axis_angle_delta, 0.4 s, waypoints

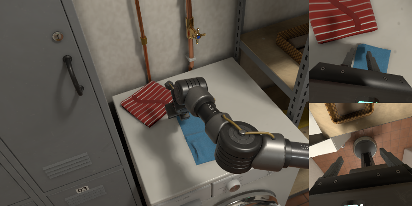R 387 13 292, 0 0 -100, 0 -100 0, 110. L 606 617 42, 50 -7 -87, -6 -100 4, 36. Camera -150 863 918, 69 -14 -71, -32 -94 -13

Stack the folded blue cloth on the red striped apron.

right position: 0.0 0.0 0.0
left position: 0.6 -0.1 -2.4
